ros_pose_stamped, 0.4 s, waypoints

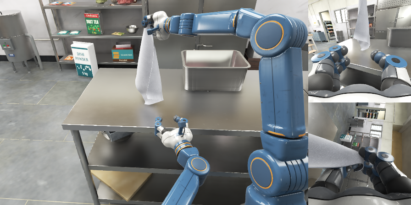R 410 -715 402, 72 -67 -19, 16 -10 98, 0, tips 0 -5 110, 18 7 113, -17 7 113. L 317 -415 129, 39 -91 11, -92 -39 -1, 45, tips 0 34 116, 15 -33 117, -15 -33 118. Camera 316 199 635, 7 -82 -56, -100 -7 -2
right_pose: {position: {x: 0.4101, y: -0.7153, z: 0.4017}, orientation: {x: 0.700, y: 0.321, z: 0.242, w: 0.591}}
right_gripper: {position: 0.0000}
right_thumb: {thumb_x: 0.0000, thumb_y: -0.0052, thumb_z: 0.1098}
right_index: {index_x: 0.0175, index_y: 0.0071, index_z: 0.1134}
right_middle: {middle_x: -0.0165, middle_y: 0.0065, middle_z: 0.1128}
left_pose: {position: {x: 0.3168, y: -0.4155, z: 0.1289}, orientation: {x: 0.556, y: -0.369, z: 0.623, w: 0.409}}
left_gripper: {position: 0.0447}
left_thumb: {thumb_x: 0.0000, thumb_y: 0.0345, thumb_z: 0.1160}
left_index: {index_x: 0.0154, index_y: -0.0327, index_z: 0.1172}
left_middle: {middle_x: -0.0149, middle_y: -0.0330, middle_z: 0.1176}

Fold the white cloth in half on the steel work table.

right_pose: {position: {x: 0.3900, y: -0.6394, z: 0.4112}, orientation: {x: 0.660, y: 0.372, z: 0.332, w: 0.562}}
right_thumb: {thumb_x: 0.0000, thumb_y: 0.0037, thumb_z: 0.1018}
right_index: {index_x: 0.0147, index_y: -0.0018, index_z: 0.1063}
right_middle: {middle_x: -0.0147, middle_y: -0.0021, middle_z: 0.1061}
left_pose: {position: {x: 0.3129, y: -0.4024, z: 0.1344}, orientation: {x: 0.529, y: -0.352, z: 0.645, w: 0.424}}
left_thumb: {thumb_x: 0.0000, thumb_y: 0.0340, thumb_z: 0.1160}
left_index: {index_x: 0.0150, index_y: -0.0321, index_z: 0.1180}
left_middle: {middle_x: -0.0148, middle_y: -0.0325, middle_z: 0.1174}
